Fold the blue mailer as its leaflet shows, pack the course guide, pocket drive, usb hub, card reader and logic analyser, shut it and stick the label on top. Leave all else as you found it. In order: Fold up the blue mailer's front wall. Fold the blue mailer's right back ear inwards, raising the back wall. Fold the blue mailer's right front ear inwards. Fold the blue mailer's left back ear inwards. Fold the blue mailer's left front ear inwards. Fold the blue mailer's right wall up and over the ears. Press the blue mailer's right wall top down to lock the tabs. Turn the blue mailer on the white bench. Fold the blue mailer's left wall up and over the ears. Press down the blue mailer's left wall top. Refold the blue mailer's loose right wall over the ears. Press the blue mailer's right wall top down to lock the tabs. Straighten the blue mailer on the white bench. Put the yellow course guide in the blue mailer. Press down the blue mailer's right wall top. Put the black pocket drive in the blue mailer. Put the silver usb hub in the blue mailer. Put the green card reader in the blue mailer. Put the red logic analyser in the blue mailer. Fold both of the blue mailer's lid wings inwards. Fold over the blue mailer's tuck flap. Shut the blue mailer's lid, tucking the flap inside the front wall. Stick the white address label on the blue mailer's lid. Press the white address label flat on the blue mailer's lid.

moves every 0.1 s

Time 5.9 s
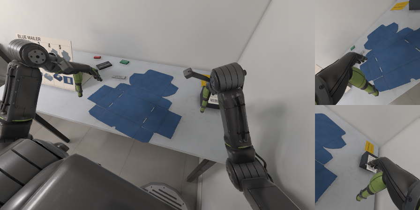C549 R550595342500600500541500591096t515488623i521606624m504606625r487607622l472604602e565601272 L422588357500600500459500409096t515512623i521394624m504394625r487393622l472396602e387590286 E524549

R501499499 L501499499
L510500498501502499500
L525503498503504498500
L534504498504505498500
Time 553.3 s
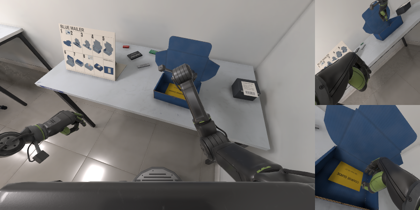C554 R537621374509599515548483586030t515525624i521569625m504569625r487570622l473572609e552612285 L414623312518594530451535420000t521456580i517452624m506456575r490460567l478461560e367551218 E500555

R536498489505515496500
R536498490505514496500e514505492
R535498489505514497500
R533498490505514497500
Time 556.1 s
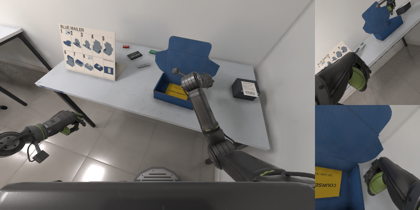C554 R557623369521596520569471566000t522545581i517548625m506543575r490540566l478539560e559616279 L414623312518594530451535420000t521456580i517452624m506456575r490460567l478461560e367551218 E500555

R501512499t499499500
hold
hold
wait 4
R500503500
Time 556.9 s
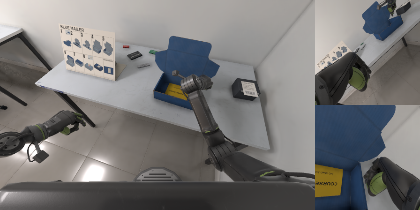C554 R557625369521596520569471566000t521544581i517548625m506543574r490540566l478539560e559617278 L414623312518594530451534420000t521456580i517452624m506456575r490460567l478461560e367551218 E500555

R499507500
R500508500
R501506499
R501505498
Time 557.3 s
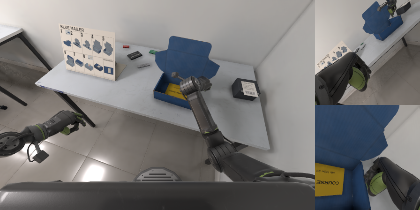C554 R557628369521596520569471566000t521544581i517548625m506543574r490540566l478539560e559617277 L414623312518594530451534420000t521456580i517452624m506456575r490460567l478461560e367551218 E500555

R501504499
R501503499i500499500
R500504499
R501506499
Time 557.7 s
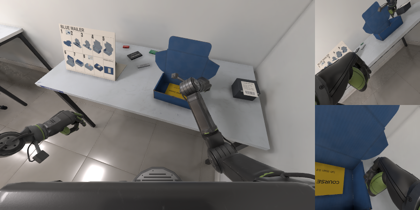C554 R557629369522595521569470566000t521544581i517548625m506543574r490540566l478539560e559618277 L414623312518594530451535420000t521456580i517452624m506456575r490460567l478461560e367551218 E500555

R501507499
R501507499
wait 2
R501508499
R501510499i500501500
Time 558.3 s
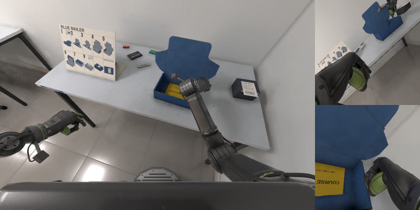C554 R557629369522595522569469566000t521544581i517548624m506543574r490540566l478539560e559618277 L414623312518594530451535420000t521456580i517452624m506456575r490460567l478461560e367551218 E500555

R501511499
R501512499
R501513499i500502501
hold
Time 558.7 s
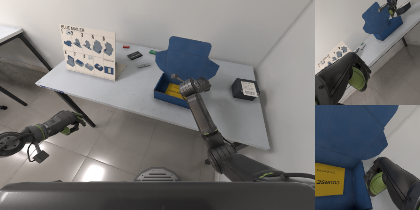C554 R557629370522595523569469566000t521544581i517548625m506543574r490540566l478539560e559618277 L414623312518594530451535420000t521456580i517452624m506456575r490460567l478461560e367551219 E500555

hold
hold
Ri499500500
Ri500499500
hold
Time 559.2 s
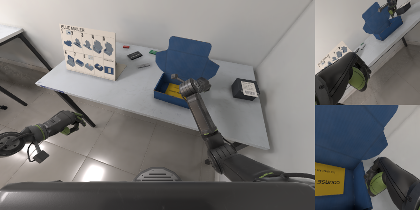C554 R557629370522595523569469566000t521544581i517549625m506543574r490540566l478539560e559618277 L414623312518594530451535420000t521456580i517452624m506456575r490460567l478461560e367551219 E500555

hold
hold
R502509499
R502504499
R502498500i500498499
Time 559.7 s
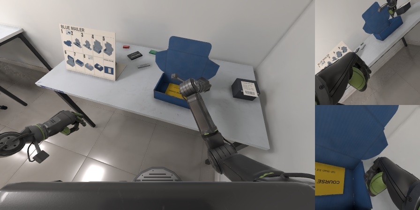C554 R557629369522595522569469566000t521544581i517549625m506543574r490540566l478539560e559618276 L414623312518594530451535420000t521456580i517452624m506456575r490460567l478461560e367551218 E500555

R501493500
R500484500i500497499
R499479499i500501500
R500485499i500501500
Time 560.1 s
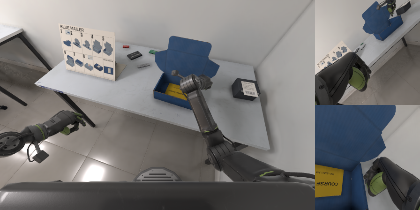C554 R556624369521596520569470566000t521544581i517547624m506543574r490540566l478539560e558616278 L414623312518594530451534420000t521456580i517452624m506456575r490460567l478461560e367551218 E500555

R501494499
hold
hold
R500483486
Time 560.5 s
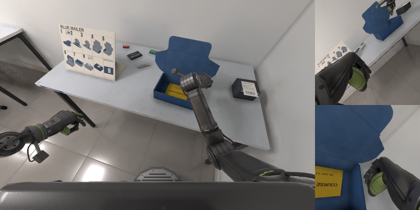C554 R556622368521596520569471566000t521544581i517548624m506543574r490540566l478539560e558616279 L414623312518594530451534420000t521456580i517452624m506456575r490460567l478461560e367551218 E500555

R500468474501500499500e506501497
R502472473505496497500
R504486477508493494500
R506494480510491493500
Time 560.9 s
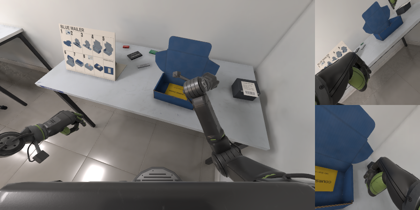C554 R557612358525592530562461568000t521544581i517548624m506543574r490540566l478539560e563619274 L414623312518594530451535420000t521456580i517452624m506456575r490460567l478461560e367551218 E500555

R505494481511491493500
R505494481511491493500
R504494481510491493500
R505494481510491493500
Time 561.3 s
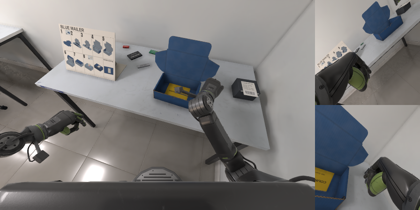C554 R559609351529583548548444568000t521544581i517548624m506543574r490540566l478539560e573621261 L414623312518594530451535420000t521456580i517452624m506456575r490460567l478461560e367551218 E500555

R505494482511491493500
R505495482511490493500
R506495482511490493500
R506495482511491493500
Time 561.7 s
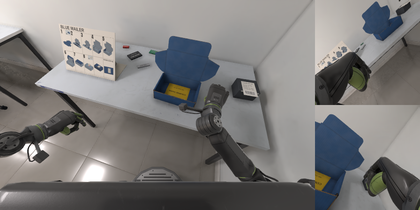C554 R561607344530571564531429563000t521544581i517548624m506543574r490540566l478539560e586620247 L414623312518594530451535420000t521456580i517452624m506456575r490460567l478461560e367551218 E500555

R505495483510492493500
R503497490506494496500
hold
R501499500
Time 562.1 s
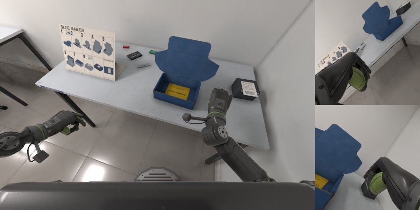C554 R561605341528564572523423560000t521544581i517548624m506543574r490540566l478539560e594616239 L414623312518594530451535420000t521456580i517452624m506456575r490460567l478461560e367551218 E500555

hold
R501500500
R501499501501500500500
R501495502503499501500
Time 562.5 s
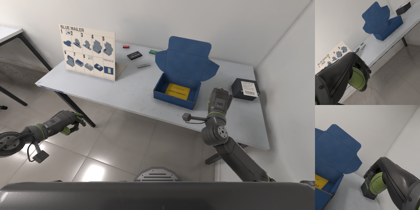C554 R561605341528563572523423559000t521544581i517548624m506543574r490540566l478539560e594616239 L414623312518594530451535420000t521456580i517452624m506456575r490460567l478461560e367551218 E500555

R500489504506498501500e499501499
R499482506509497502500
R498477506512495502500e498501497
R498471507515493502500e498501495
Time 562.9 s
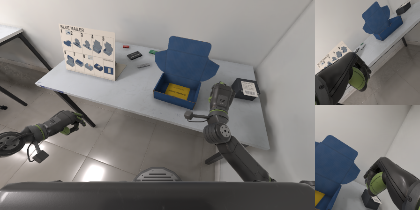C554 R560596344522553582522415548000t521544581i517548624m506543574r490540566l478539560e594616239 L414623312518594530451535420000t521456580i517452624m506456575r490460567l478461560e367551218 E500555

R496468506516492502500e498501495
R494465504518490502500e499501496
R493463501518488501500e499501494
R491463499518485499500e499501493
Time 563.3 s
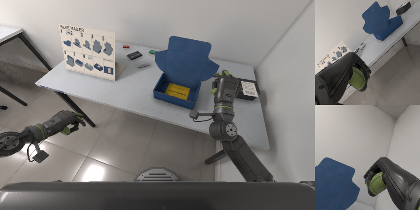C554 R556580346507530595518406529000t521544581i517548624m506543574r490540566l478539560e593616237 L414623312518594530451535420000t521456580i517452624m506456575r490460567l478461560e367551218 E500555

R488464496517484497500e498500493
R485469493515482495500e498500493
R483475490512481493500e498501492
R482483489509480491500e498501492
